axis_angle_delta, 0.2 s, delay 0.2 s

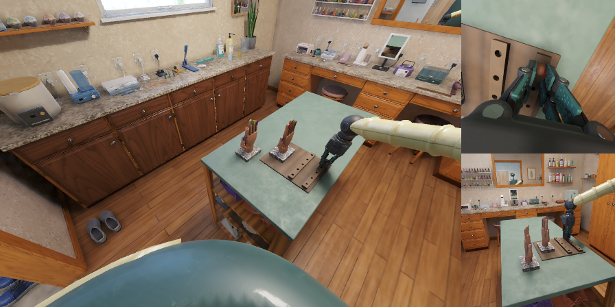R 859 47 46, 1 7 -100, -11 -99 -7, 16. Base. Camera 112 51 685, 54 45 -72, 64 -77 0

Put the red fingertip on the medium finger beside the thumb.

position: -0.1 0.2 3.0; gripper: 1.0
base: 0.0 0.0 0.0
